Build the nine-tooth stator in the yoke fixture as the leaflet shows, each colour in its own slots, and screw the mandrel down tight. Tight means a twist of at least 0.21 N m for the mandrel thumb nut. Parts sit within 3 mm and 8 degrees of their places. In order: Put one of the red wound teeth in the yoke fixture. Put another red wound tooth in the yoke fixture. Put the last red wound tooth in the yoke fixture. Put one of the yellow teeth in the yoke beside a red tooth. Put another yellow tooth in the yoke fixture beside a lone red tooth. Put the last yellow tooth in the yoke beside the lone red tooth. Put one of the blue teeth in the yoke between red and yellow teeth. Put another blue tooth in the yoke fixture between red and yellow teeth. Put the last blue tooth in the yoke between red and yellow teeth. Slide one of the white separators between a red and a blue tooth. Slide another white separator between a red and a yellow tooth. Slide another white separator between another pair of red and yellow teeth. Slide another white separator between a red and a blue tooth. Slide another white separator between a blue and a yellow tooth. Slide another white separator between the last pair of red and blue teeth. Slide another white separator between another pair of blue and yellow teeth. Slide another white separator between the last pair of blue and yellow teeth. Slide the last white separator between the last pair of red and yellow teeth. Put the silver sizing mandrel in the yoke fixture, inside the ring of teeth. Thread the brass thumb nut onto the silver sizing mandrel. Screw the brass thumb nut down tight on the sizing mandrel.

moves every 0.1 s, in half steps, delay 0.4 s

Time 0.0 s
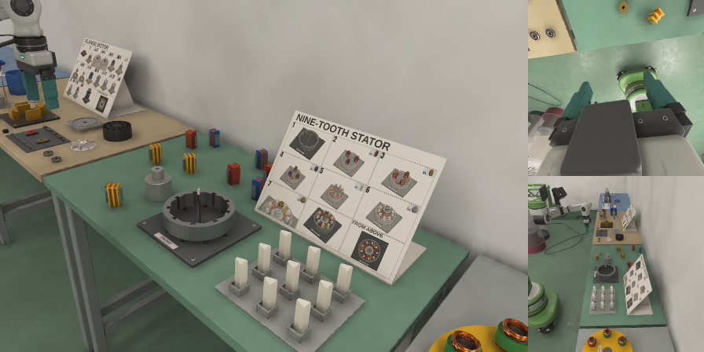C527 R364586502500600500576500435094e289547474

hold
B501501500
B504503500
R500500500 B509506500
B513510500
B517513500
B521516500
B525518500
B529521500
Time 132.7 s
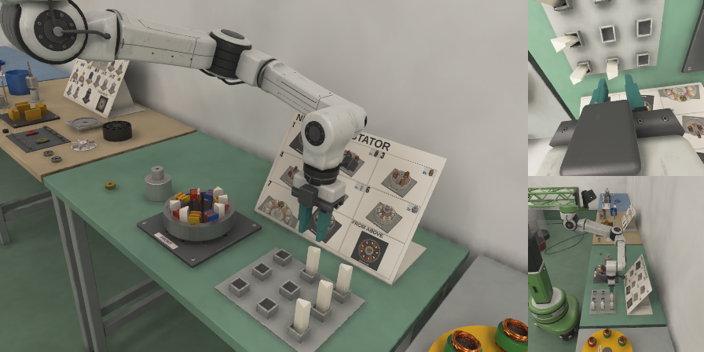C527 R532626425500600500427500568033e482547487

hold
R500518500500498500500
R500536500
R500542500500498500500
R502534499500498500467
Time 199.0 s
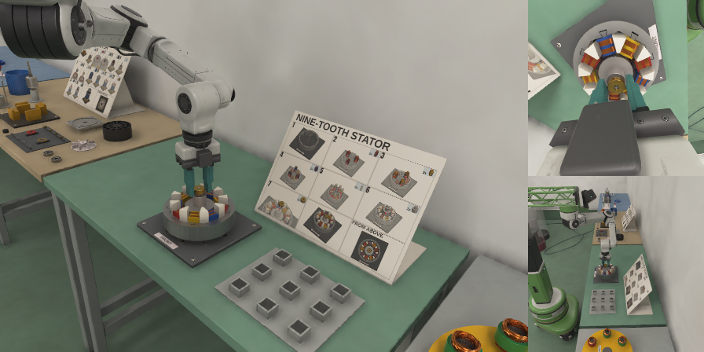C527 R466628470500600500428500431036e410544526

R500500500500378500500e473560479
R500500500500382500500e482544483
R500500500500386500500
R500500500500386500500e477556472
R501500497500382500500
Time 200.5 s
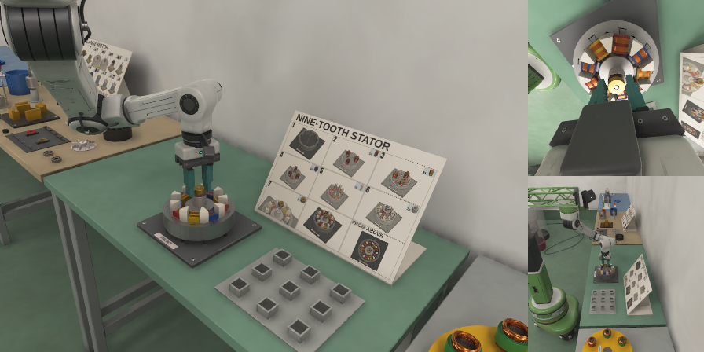C527 R466627470500600500580500560036e392591502

hold
R502500499500500500494
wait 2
R502500499499550498500e503464531
R502500499499600498500
R500500500500622500500
R500500500500624500500e521424555
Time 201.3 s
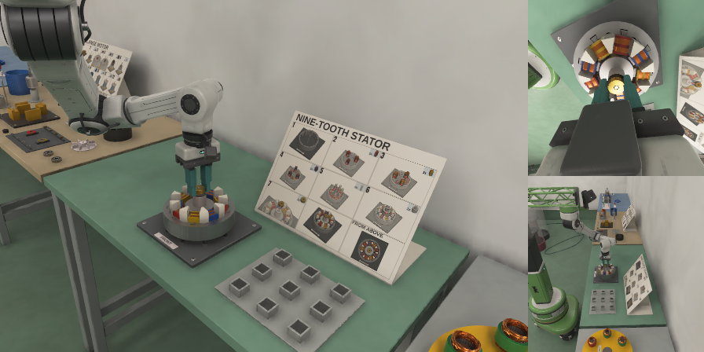C527 R466627470499600500580500560028e393591502

R500500500502624499500
R501500502502624499500
R501500502500624500500e529426538
R501500502500622500500
R501500502500622500500
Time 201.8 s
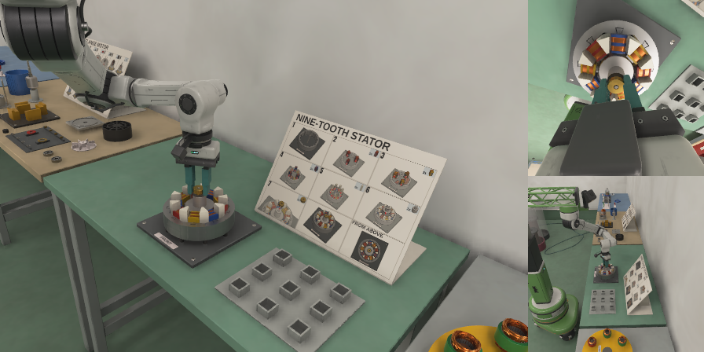C527 R466628470500600500593500463028e397573516

R503500501502622499500e537430524
R502500499502622499500
R502500499502624499500
R502500499500624500500
R502500499500622500500e541436509
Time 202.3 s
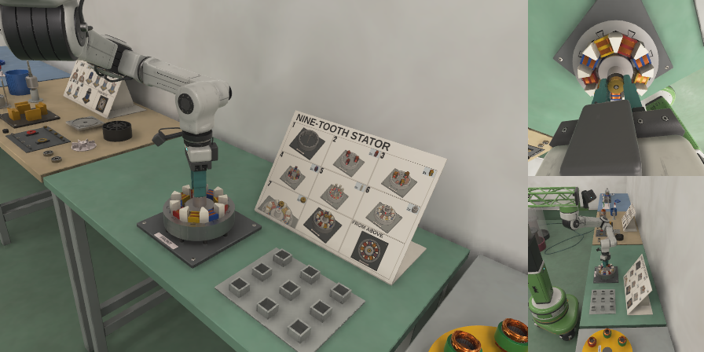C527 R466628470500600500507500400028e405554524

R502500499500622500500
R502500499500624500500
R502500499500624500500e542444499
R502500499500622500500
R502500499500622500500
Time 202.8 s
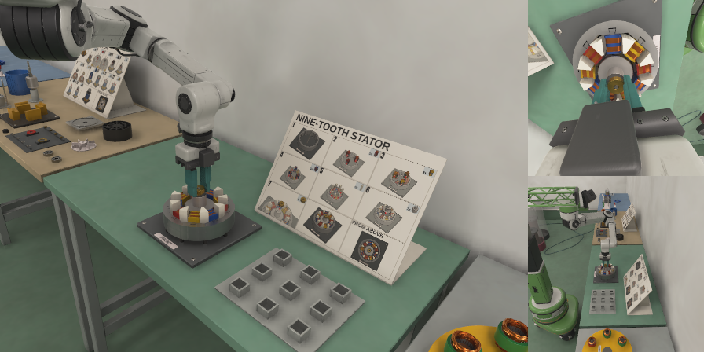C527 R466628470500600500413500450028e415538527

R502500499500622500500e544448491
R500500500499622498500
R500500500499624498500
R500500500500624500500
R500500500500614500515e541454483
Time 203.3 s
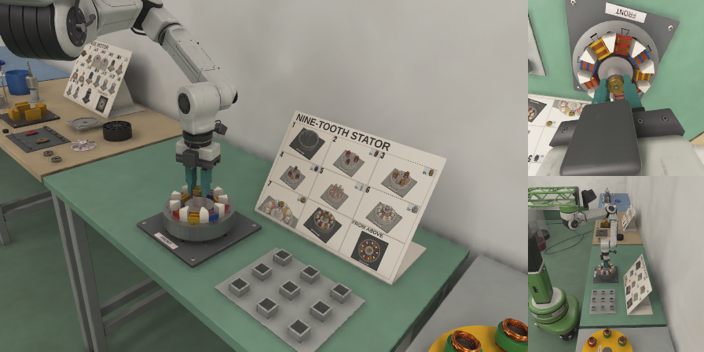C527 R466628470500600500417499556028e425524526

R500500500500572500508
R500500500500528500500
hold
hold
hold
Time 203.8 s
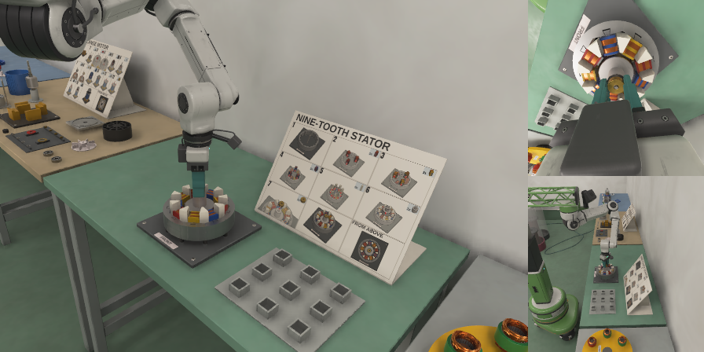C527 R466628470500600500500500600028e435513522

hold
hold
hold
hold
hold
hold
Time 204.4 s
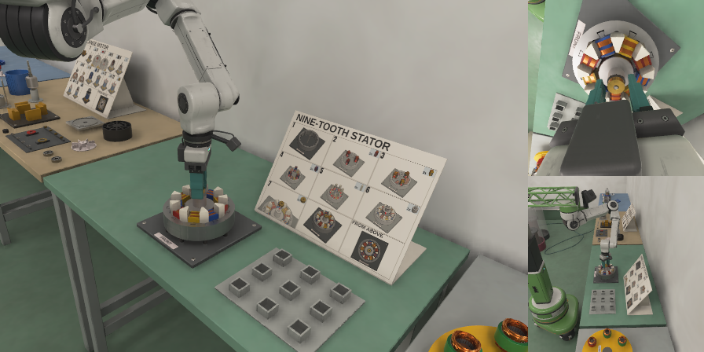C527 R466628470500600500503500600036e435513522

R499500498500454500500e460540518
R499500498500406500500
R500500500500384500500
R502498499502384499500
R500500500502384499500
R498500501500384500500
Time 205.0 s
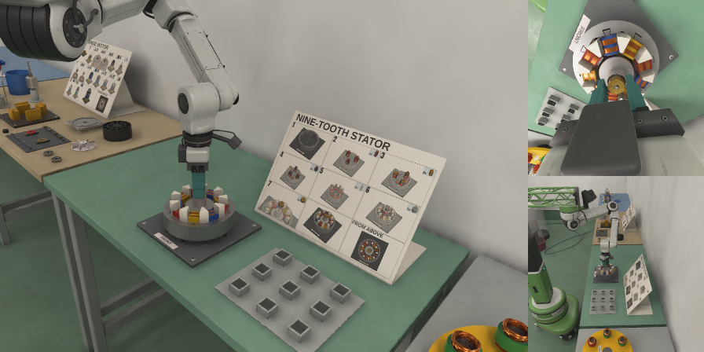C527 R466628470500600499470500595036e429520525

R500500500500384500500
R500500500500384500500e467550500
R499500498500384500500
R500500500500384500500
R502500499500384500500
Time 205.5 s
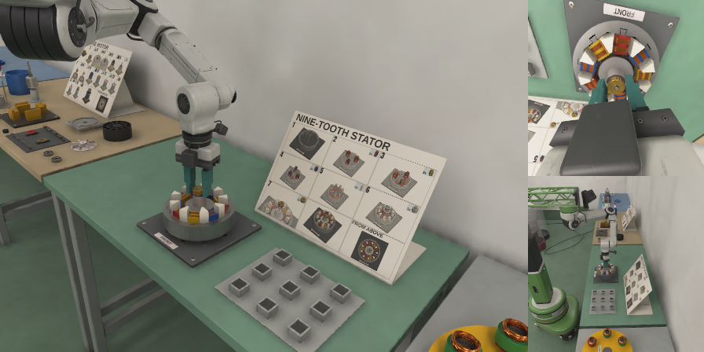C527 R466628470500600500402500520036e417534527

R500500500500384500500e470554490
R499500498500384500500
R500498500500384500500
R500498500500384500500
R500500500500386500500e474558478
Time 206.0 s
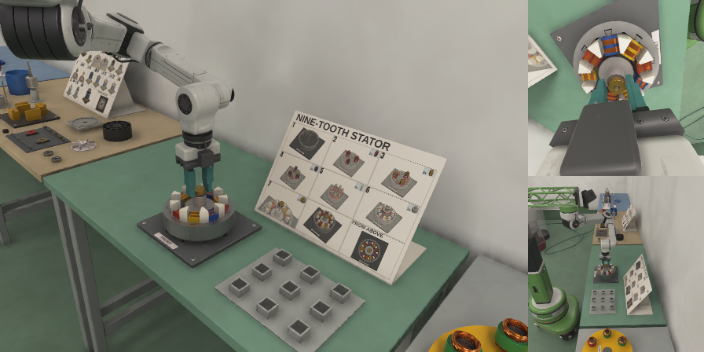C527 R466628470500600500435500424036e408548526

R499500498500390500500e482542483
R500500500500392500500
R500500500500390500500e478554473
R499500498500390500464
R500500500500424500500
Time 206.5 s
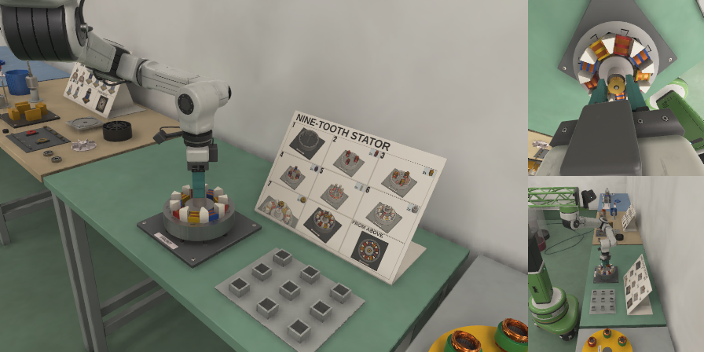C527 R466628470500600500533500405036e401563521

R500500500500468500500
hold
hold
hold
hold
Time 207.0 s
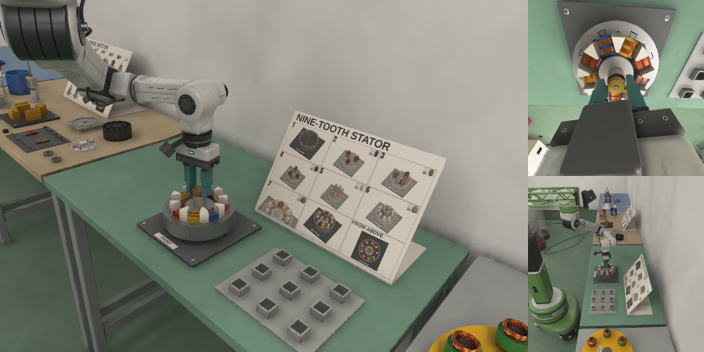C527 R466628470500600500588500453030e396574515

hold
R499500498500544500500
R499500498500590500500e522444531
R499500498501610502500
R499500498501612502500
R500500500500612500500
R500500500500612500500e531434523
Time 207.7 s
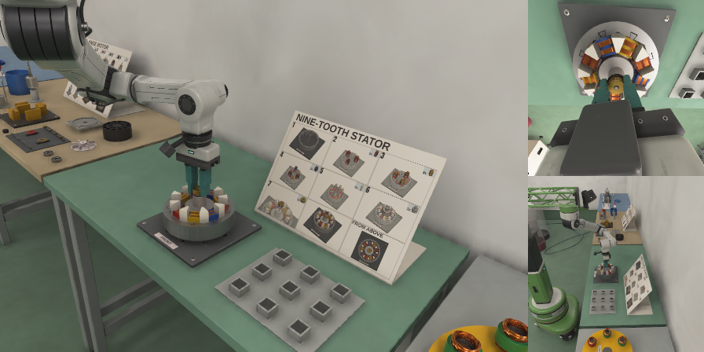C527 R466628470501600500576500435028e398569518

R500500500500612500500
R500500500501612502500
R500500500500612500500
R500500500502612499500e535440511
R500500500502612499500
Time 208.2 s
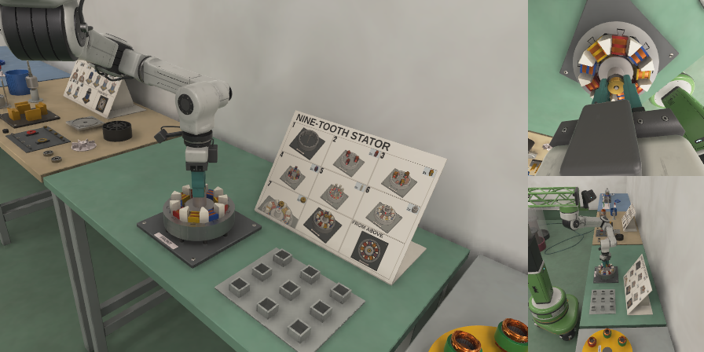C527 R466628470500600500485500401028e406552525

R500500500500612500500
R500500500500612500500
R500500500502612499500
R500500500502610499500e541446498
R501500502500612500500
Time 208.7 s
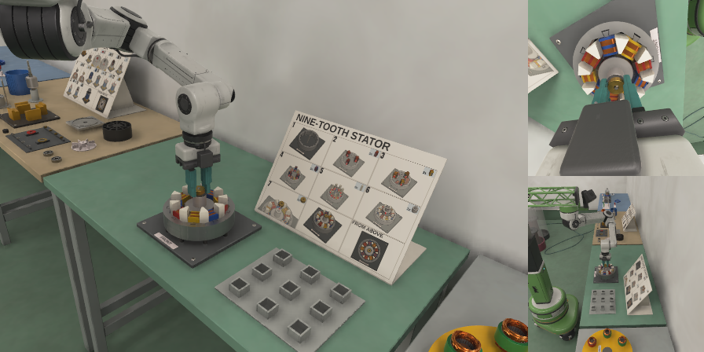C527 R466628470500600500408500461028e415538527

R501500502500612500500
R501500502500610500500
R501500502502598499500
R503500501502586499500
R503500501500568500500e530472488
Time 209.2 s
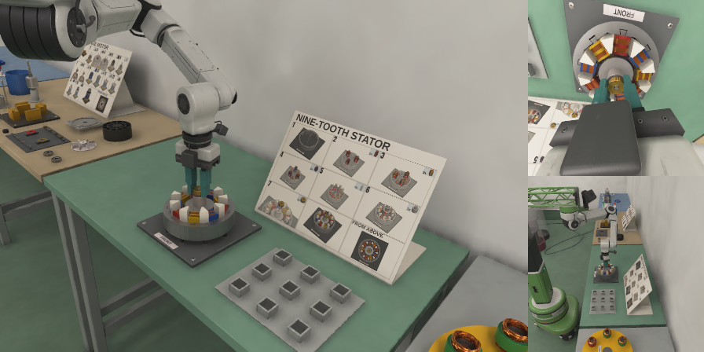C527 R466628470500600500419500559028e425524526

R502500499500554500500
R502500499500542500500
R502500499500532500500
R502500499500524500500
R502500499500520500500
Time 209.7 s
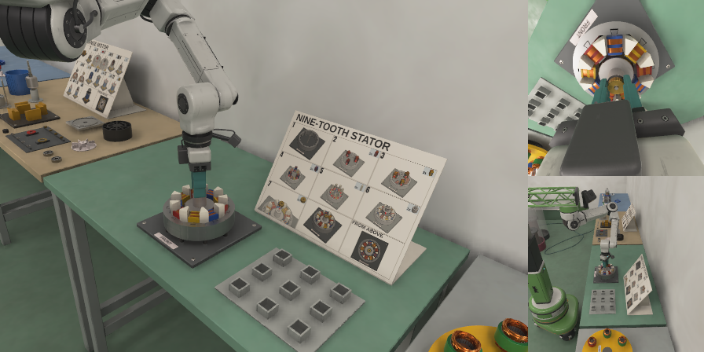C527 R466628470500600500484500599028e432516524

hold
hold
hold
R502500499500510500500
R502500499500522500500
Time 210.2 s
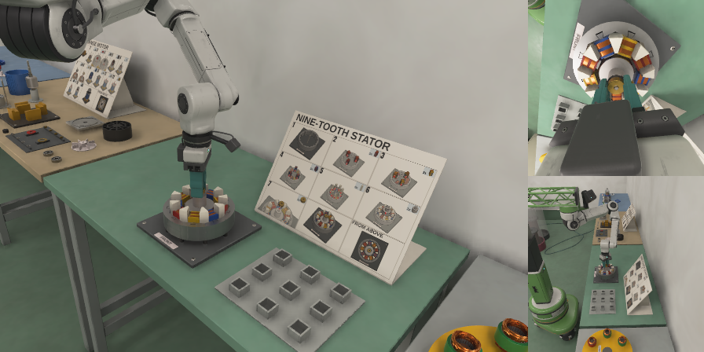C527 R466628470500600500510500600028e434514523

R502500499500526500500
R502500499500526500500
R502500499501526497500
R502500499501526497500
R502500499500516500500
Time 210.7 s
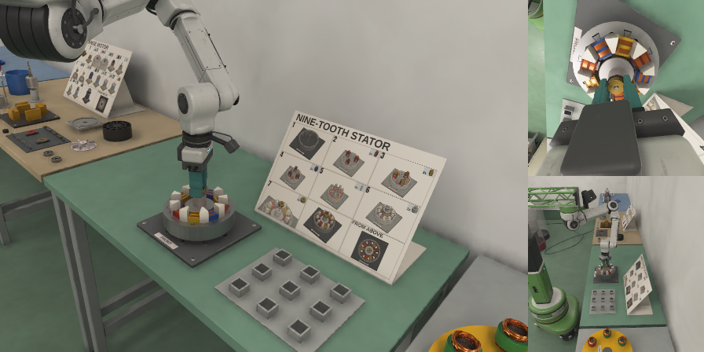C527 R466628470499600500520500598028e435513522

hold
R502500499500502500500
hold
hold
R500500500500512500500
